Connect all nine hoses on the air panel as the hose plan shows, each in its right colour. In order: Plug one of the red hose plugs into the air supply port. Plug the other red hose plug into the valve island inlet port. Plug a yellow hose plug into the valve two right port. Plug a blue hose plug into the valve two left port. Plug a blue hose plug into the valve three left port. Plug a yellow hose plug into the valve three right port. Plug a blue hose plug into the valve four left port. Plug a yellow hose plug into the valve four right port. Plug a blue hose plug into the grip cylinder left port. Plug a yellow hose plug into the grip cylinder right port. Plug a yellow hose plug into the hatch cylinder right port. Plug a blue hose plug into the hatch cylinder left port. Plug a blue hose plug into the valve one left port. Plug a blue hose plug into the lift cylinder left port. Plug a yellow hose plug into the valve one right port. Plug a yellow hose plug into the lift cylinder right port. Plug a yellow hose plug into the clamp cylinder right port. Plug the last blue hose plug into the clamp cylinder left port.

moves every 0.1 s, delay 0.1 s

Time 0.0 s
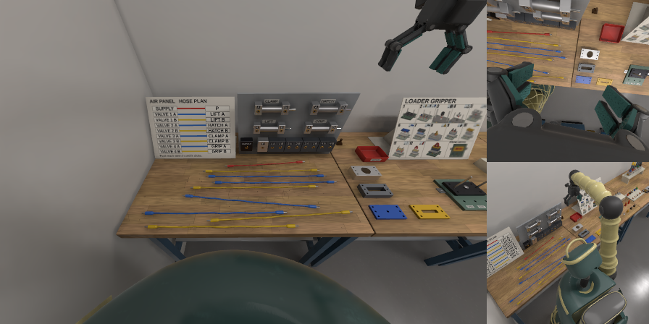C547 R607536361500600500598500482112e560451253 E510546

hold
E490492
E465475
E436453
E416439
E418440
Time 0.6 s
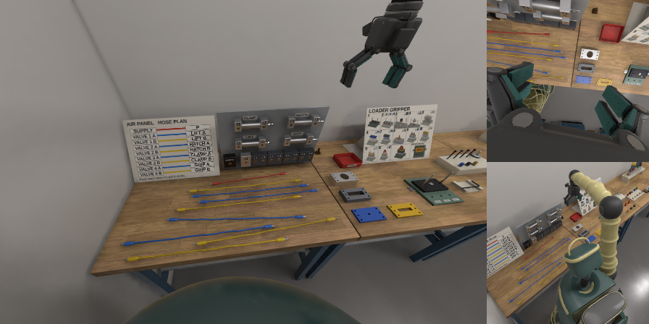C540 R583539376500600500600500499112e555454262 E500539

E441458
hold
hold
hold
hold
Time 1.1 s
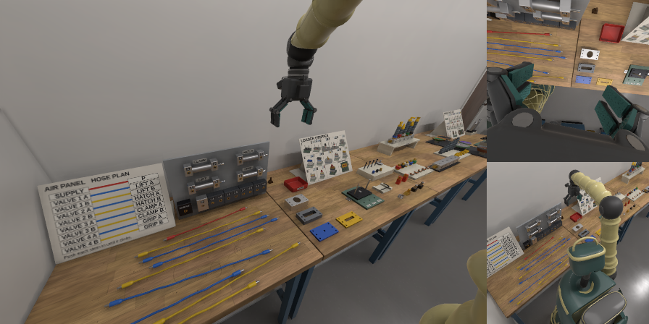C530 R542543392500600500597500524112e544459274 E486529

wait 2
E501500
E515510
E540528
E565547
E575554
E562545
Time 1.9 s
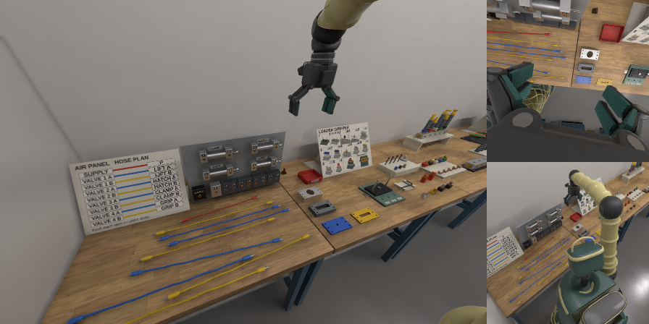C535 R564541385500600500599500511112e550456268 E493534

hold
hold
hold
hold
hold
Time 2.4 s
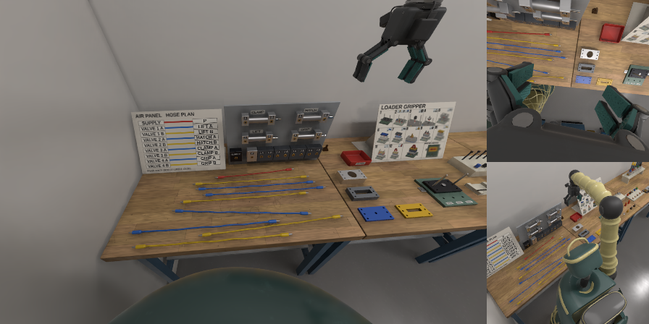C544 R597537368500600500599500490112e558453257 E506543

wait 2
R495510499500497500496
R490520498500494500489
R486530498500492500500
R482536497500490500493
R479540496500488500500
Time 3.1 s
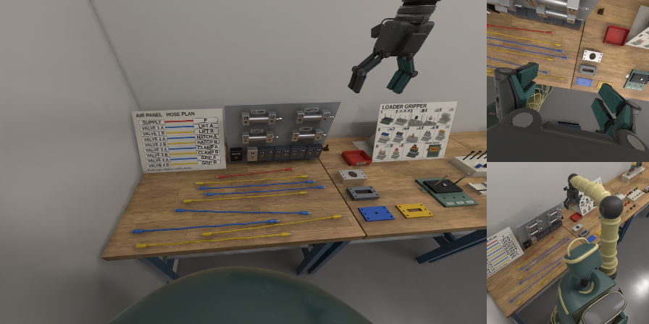C544 R593545368500600500600500497101e559453258 E506543

R477541497500487500493
R476540497500488500500
R476540497501488500493
R475537498501487500500
R475534499500487500495
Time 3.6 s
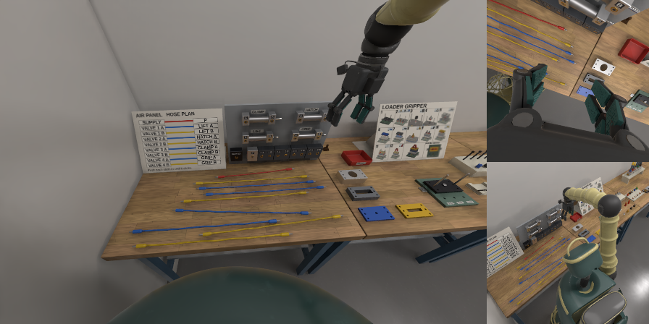C544 R581568366500600500598500520074e560454261 E506543

R475531500500487501500
R474529501500486501500
R474525501501486501497
R473523501501486501493
R472522502500485500500e498505514
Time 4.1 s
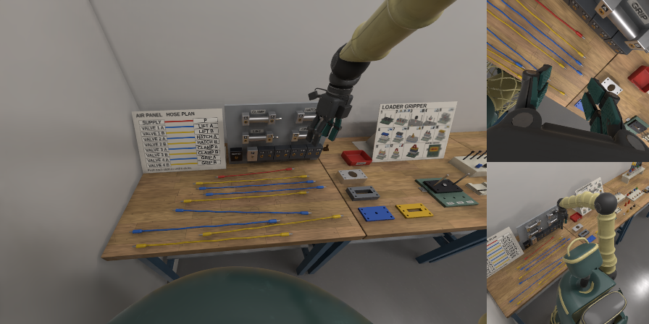C544 R567585366500600500589500545066e562456269 E506543

R472522502500485500497
R471520503501485501500
R471518502501485501497
R471516502500485501500
R469516502500485501496
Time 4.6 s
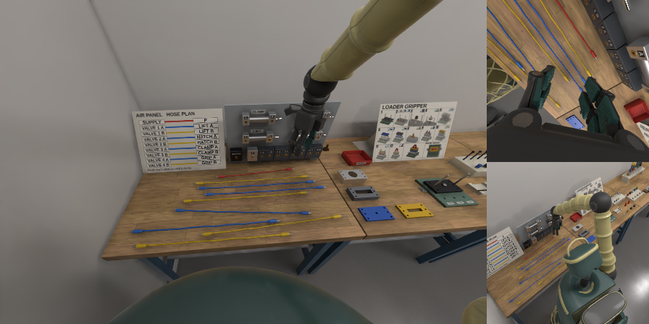C544 R552596368500600501573500568056e561460277 E506543

R469516504501485501500
R469516503501485501497
R469516503500485501500
R468517503500485501496
R467517504501485501500
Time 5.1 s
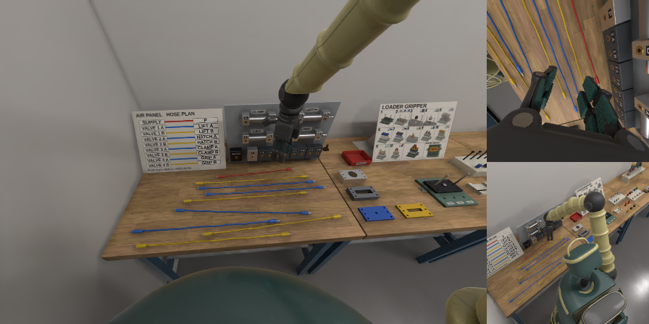C544 R535605369498600500550500586049e559464286 E506543

R467517504501485501497e487510518
R466517503500485501500
R466518503500485500496
R467520504501486501500
R466521504501487501497
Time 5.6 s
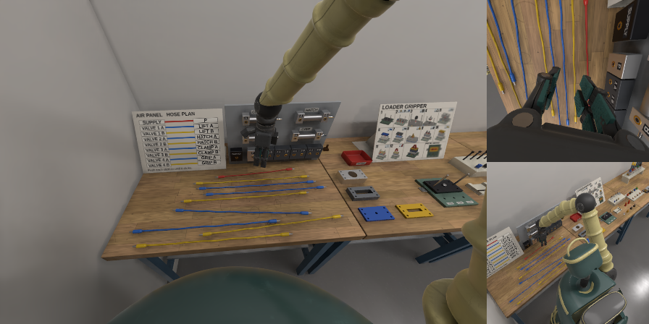C544 R517615372498600500524500597039e552470297 E506543

R465521507500488501500
R464521510500489501497
R463522512500489501500
R463522514500489501500
R466520515501491502500
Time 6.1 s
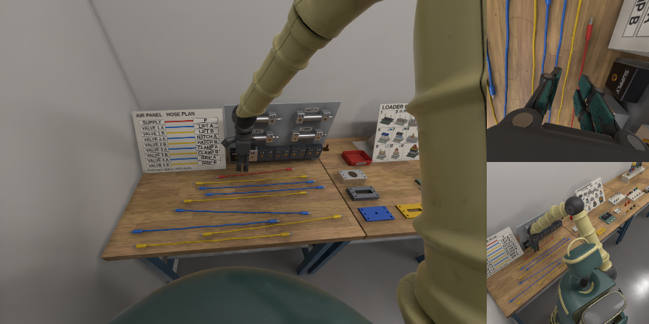C544 R497627376497600499501501600033e543480309 E506543

R471518514501492502497
R479514510501494501500
R485510507500496500500
R492505503
hold
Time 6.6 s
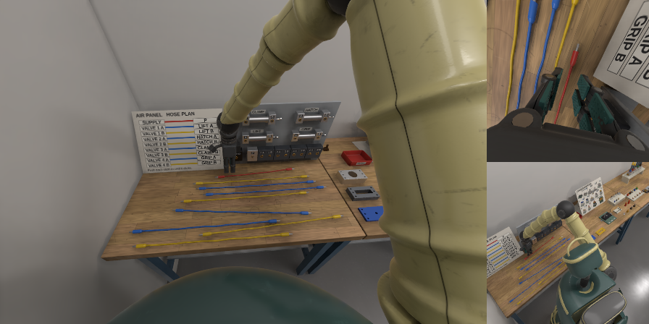C544 R483636383496600499487501599030e536490319 E506543

R500499500501500501500
R500499500
hold
R500501499
R499503499
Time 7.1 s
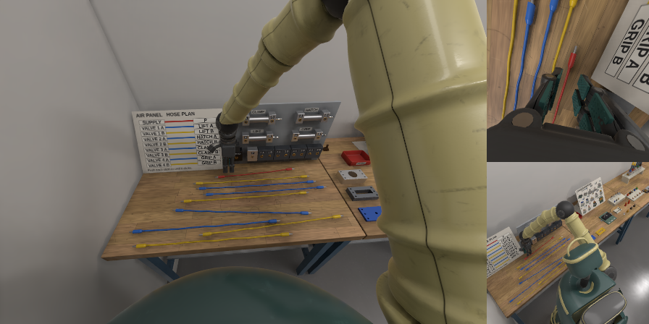C544 R482636383495600500487500599030e537491319 E506543

R498507500500500500503
R497512500500499500503
R495515499500499500496
R495516499500499500500
R495515500
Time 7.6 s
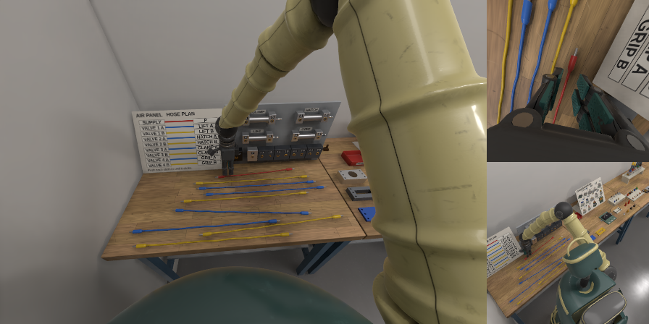C544 R481641383495600499486500599026e534493321 E506543

R497512500500499500500
R498508500
hold
hold
hold
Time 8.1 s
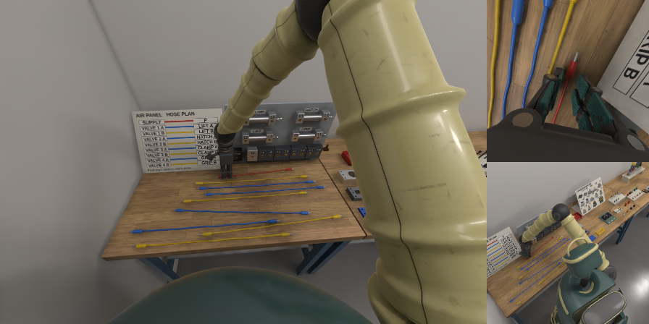C544 R479647383495600499484500599027e532497324 E506543

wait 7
R501501500
R501501501
R501501501
R500501500
hold
R500501500
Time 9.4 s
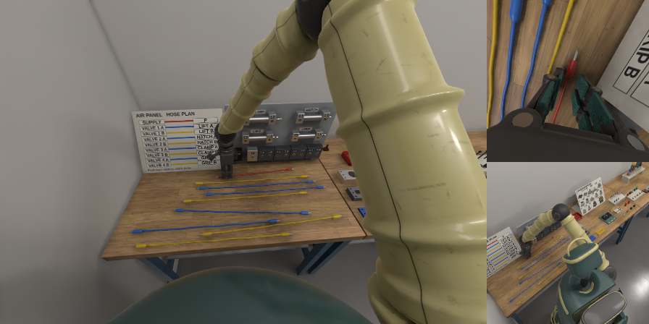C544 R480647383495600499484500599027e532497324 E506543

R500501500
hold
R499501500
hold
R500501499
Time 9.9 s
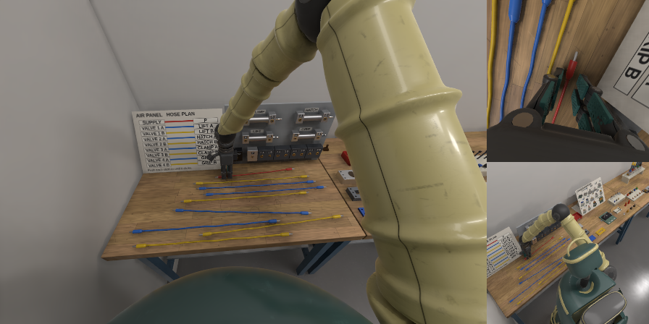C544 R480648383495600499484500599027e532498325 E506543

R500501499
R500501500
R500501500
R500501500
R500501500
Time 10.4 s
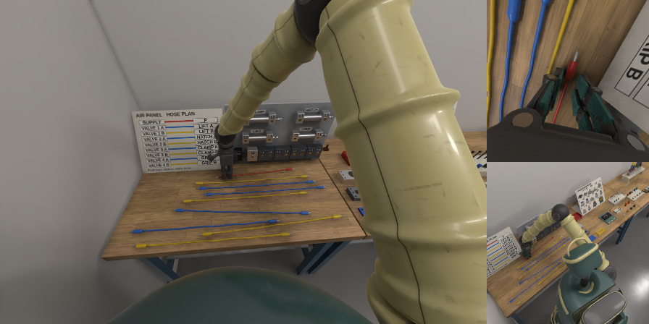C544 R480648383495600499484500599027e532498325 E506543

R500501500
hold
R500501500
hold
R500501499
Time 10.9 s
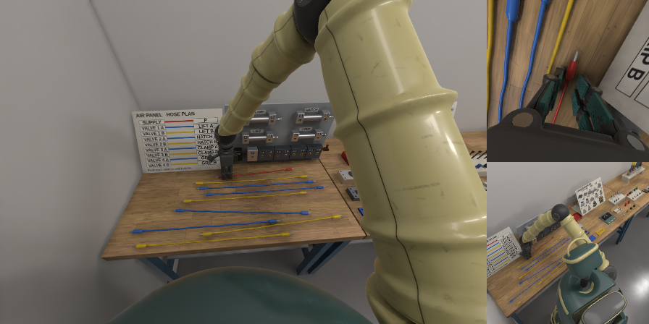C544 R480649383495600499484500599027e532498325 E506543

R500501499
R500501500
R500501500
R500501500
hold
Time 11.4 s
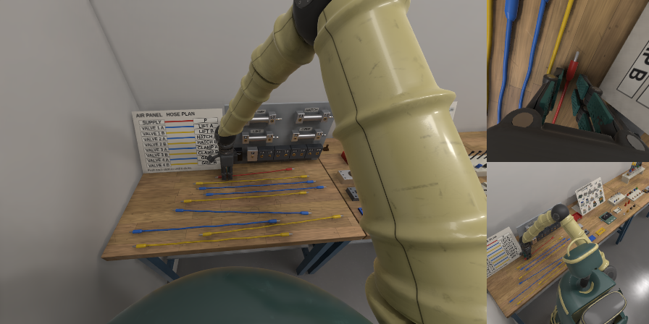C544 R480650383495600499484500599027e532499325 E506543

R499501500
R499502500
R500500500
hold
hold
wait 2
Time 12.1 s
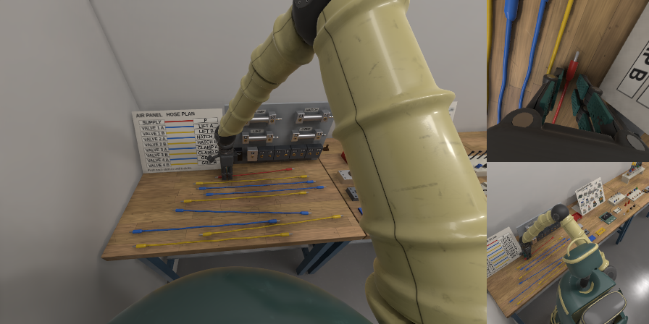C544 R480650383495600499484500599027e532499325 E506543

hold
R498500499500500500495
R497500499500500500490
R498500499500500500493
hold
R500500500500500500486
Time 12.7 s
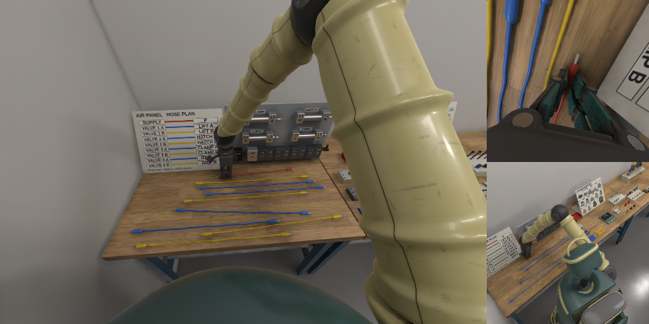C544 R479650383495600499484500599014e531499325 E506543

hold
hold
hold
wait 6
R500491498
R500481496
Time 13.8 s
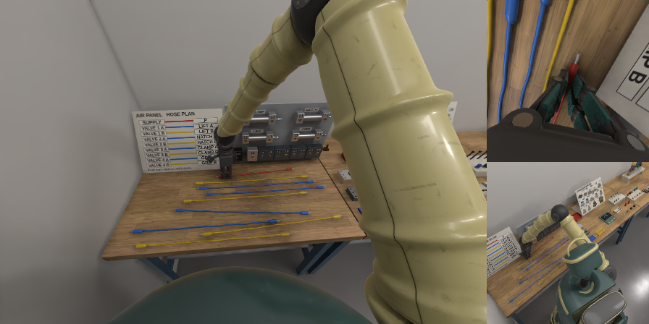C544 R479650383495600499484500599012e531499325 E506543

R500476493500502500500
R500477491500505500500
R500481489500509500500
R500483486500513500500
R499485482499515500500
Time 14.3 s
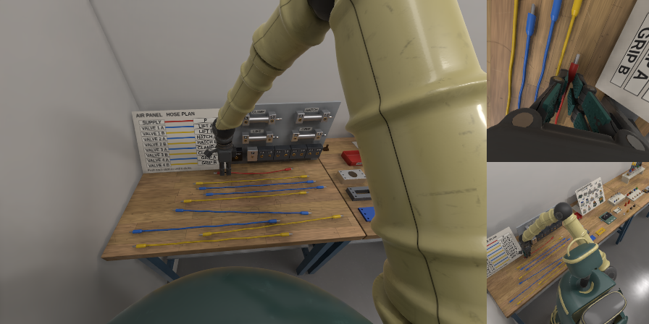C544 R479639379495600500492499600012e532490318 E506543

R498486481499516500500
R499488480500516500500
R499489480500515500500e494485481
R499490480500515500500e501488485
R500491482499516500500e503490488
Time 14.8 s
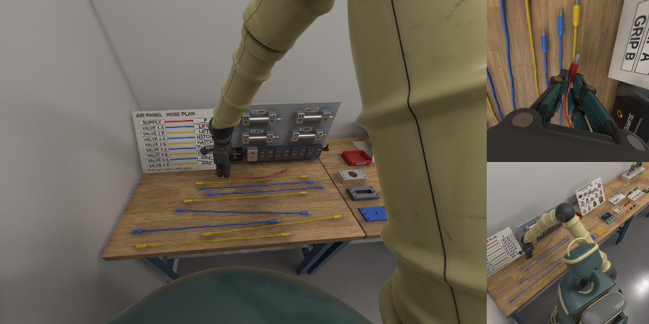C544 R479632369495600502521499598012e527481307 E506543

R500493484499516500500e502491489
R499494486500515500500
R500496489500515500500e498494491
R501497493499515500500e503496496
R504499497499515500500e504498500
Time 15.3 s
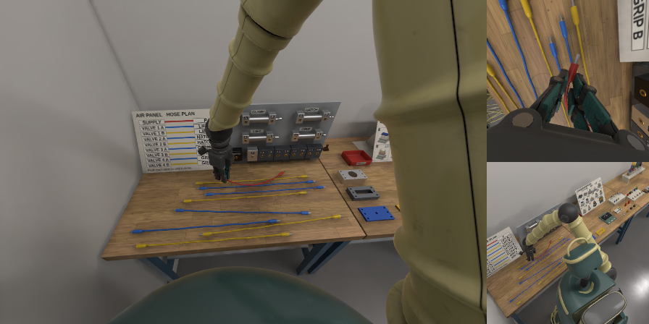C544 R478628360496600503549499587012e527476300 E506543

R505500499500516500500e504499500
R506501501500516500500
R508501502500515500500
R509501503500515500500e499499498
R510501503500515500500e504500501
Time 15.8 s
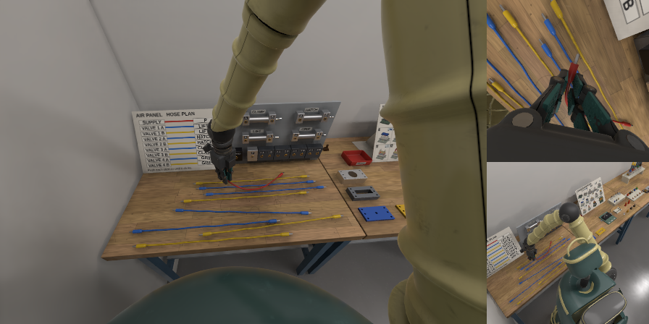C544 R481628360496600503572500569012e527475299 E506543

R512502504500515500500
R512502505500516500500e497500499
R510502506500516499500e499501502
R509502507500515499500e502502504
R509503508500515500500
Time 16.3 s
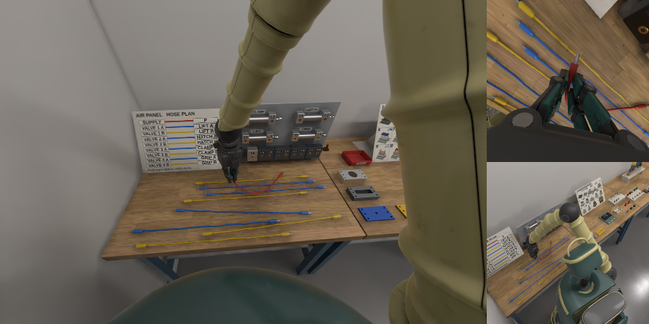C544 R487629362498600504589500545012e528475299 E506543

R508503510500515500500e501503504
R505502514501515500500e503505509
R505503519501514500500
R505505525500511500500
R503506529500509500500e503514518
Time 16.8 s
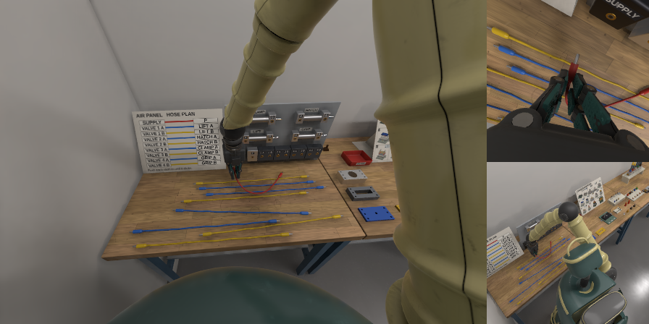C544 R491631369499600505598500518012e528478303 E506543

R502505526500507500500e509513518
R503503519500504500500
R502501509501502500500
hold
hold
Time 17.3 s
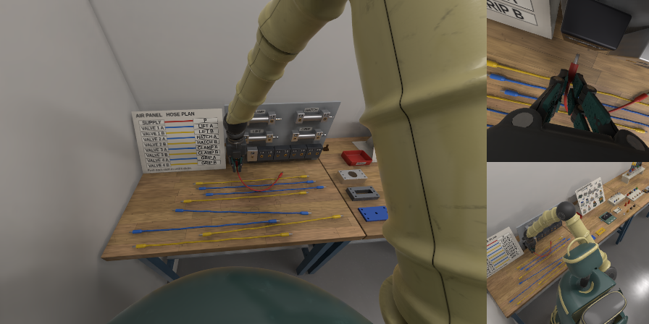C544 R492633381499600504600500507012e530483310 E506543

R500500500
hold
hold
R499499500
hold
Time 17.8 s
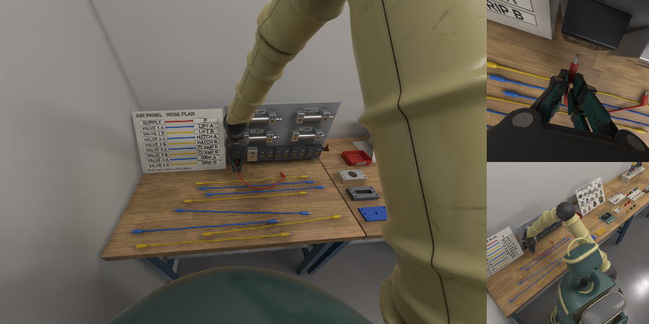C544 R493633381500600505600500507012e530483310 E506543

R500500503
R501501505
R501501505
R500500504
R500499503
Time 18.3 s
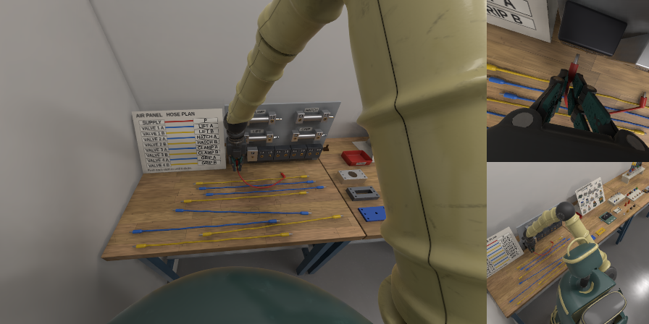C544 R493633383499600505600500507012e530484311 E506543

R500500502
R500500502
hold
R499500501
R499500501
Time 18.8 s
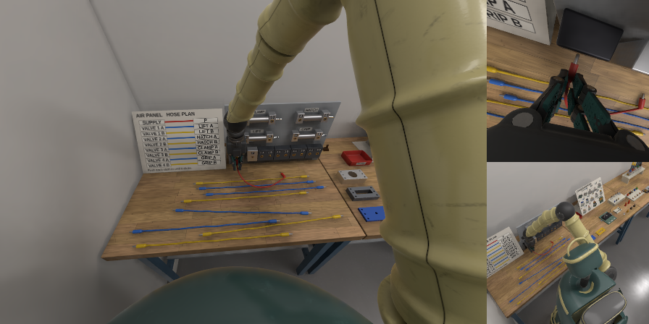C544 R493633384499600505600500507012e531484312 E506543

R500500502
hold
R500500500
hold
hold
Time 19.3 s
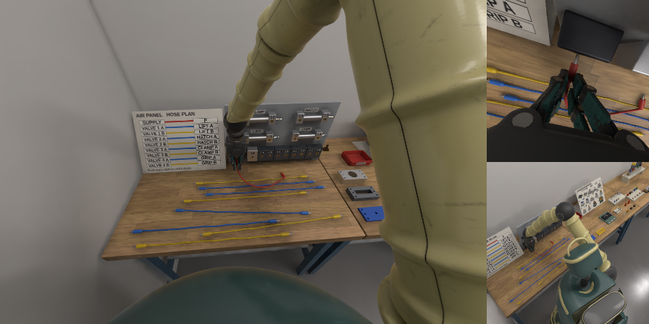C544 R492633384499600505600500507012e530485312 E506543

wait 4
R500499500
hold
R500499500
R500499501
R500499501
R500500501
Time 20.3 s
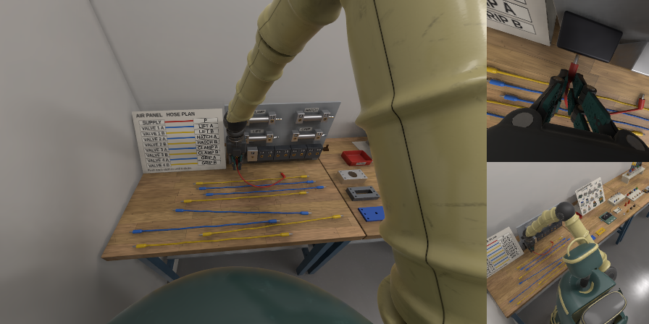C544 R493633384499600505600500507012e530485312 E506543

R500500501
R500500502
hold
R499500502
hold
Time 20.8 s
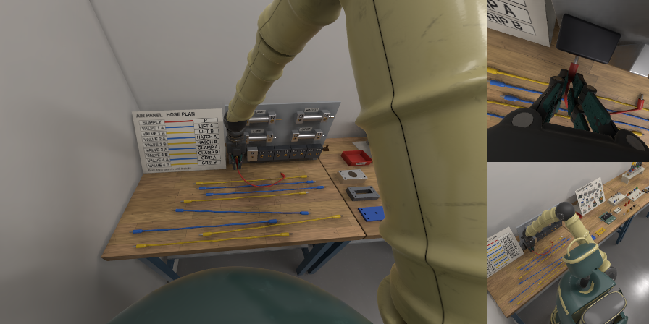C544 R493633385500600505600500507012e531485312 E506543

R500500502
R500500502
hold
R499500502
hold
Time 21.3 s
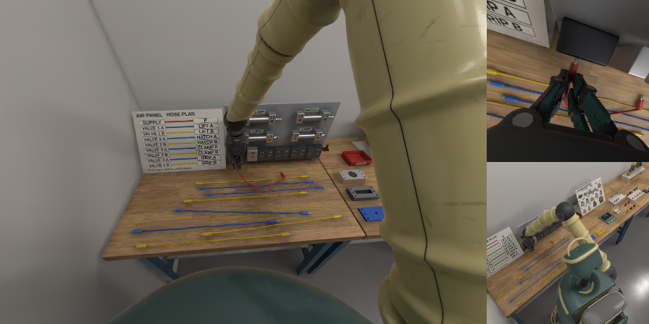C544 R493633385500600505600500507012e531485312 E506543

R499500503
hold
R500500503
hold
R499500502
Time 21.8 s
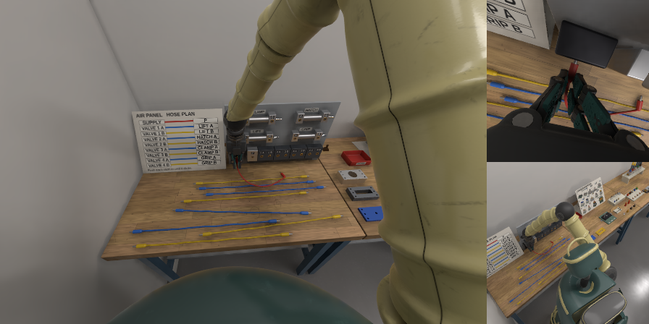C544 R493633386500600505600500507012e531485313 E506543

R499500503
hold
hold
R499500503
hold
R500500500500500500500
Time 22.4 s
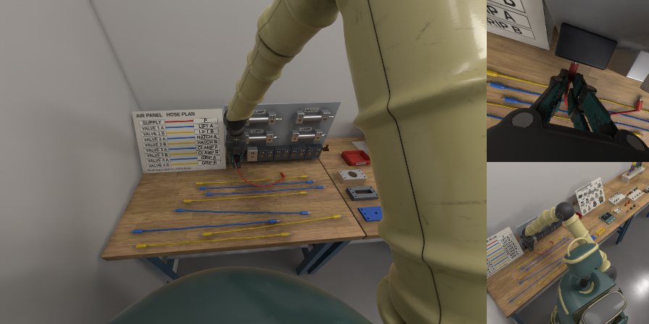C544 R492633386500600505600500507012e530486313 E506543

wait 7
R500500501
hold
R499500502
hold
R499500503
hold
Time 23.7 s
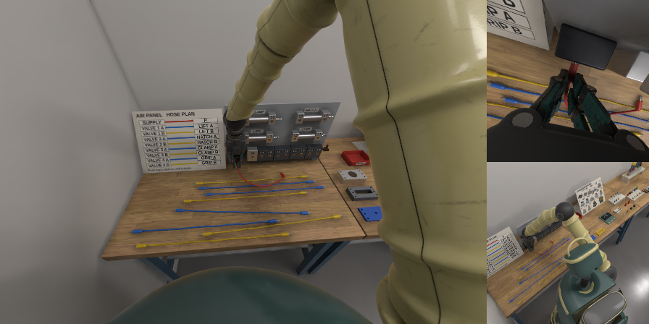C544 R492633387500600505600500506012e530486313 E506543

R500500504
hold
hold
R500500505
hold
R499500505
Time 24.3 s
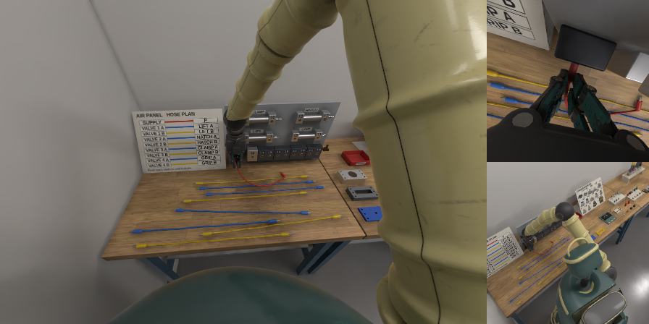C544 R492633387500600504600500507012e531486314 E506543

hold
R499500506
hold
hold
R499500505
hold
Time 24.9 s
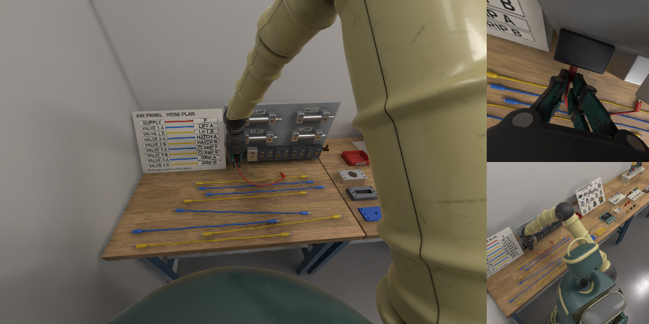C544 R492633388500600504600500507012e531486314 E506543

R499501505
hold
hold
R499500502
R500500500
R500500498
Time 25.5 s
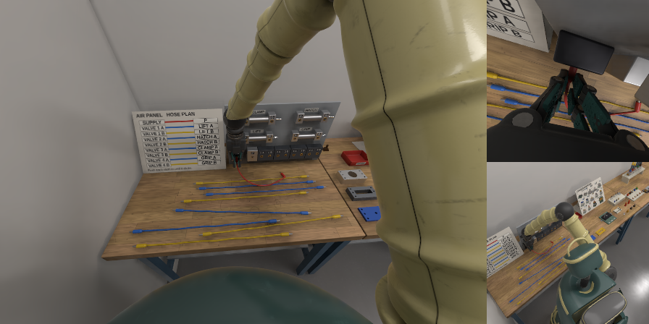C544 R492633388500600504600500507012e530486314 E506543

R500500497
R500500496
hold
hold
hold
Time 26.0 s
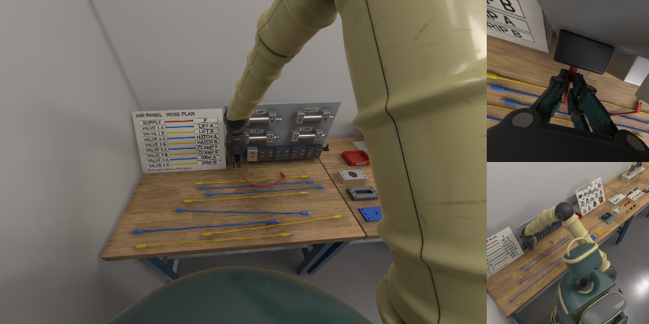C544 R492633387500600506600500507012e530486313 E506543

hold
R500500498499500500514
R500500500499500500512
hold
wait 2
R499499499
